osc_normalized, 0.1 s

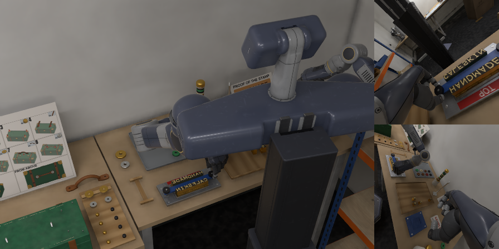R 400 -298 1106, 0 0 -100, 62 78 0, 20, tips 17 22 106, 17 71 107, 6 44 75, -10 40 66, -22 39 60. L 346 65 841, -7 -1 -100, 98 19 -7, 10, tips 16 -29 124, 15 -64 126, 7 -44 63, -10 -42 56, -22 -41 51. Base. Camera -804 438 2147, 73 -17 -66, -23 -97 0

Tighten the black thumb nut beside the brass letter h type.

[0.000, 0.000, 0.000, 0.000, 0.000, 0.000, 0.57, 0.000, 0.000, 0.000, 0.000, 0.000, 0.000, 0.000, 0.000, 0.000, 0.000, 0.000, 0.000, 0.000, 0.000, 0.000, 0.000, 0.000, 0.006, 0.000, 0.001, -0.085, 1.00, 0.000, 0.000, 0.000, 0.000, 0.000, 0.000, 0.000, 0.000, 0.000, 0.002, -0.010, -0.004, 0.000, 0.000, 0.000, 0.000, 0.000, 0.000]
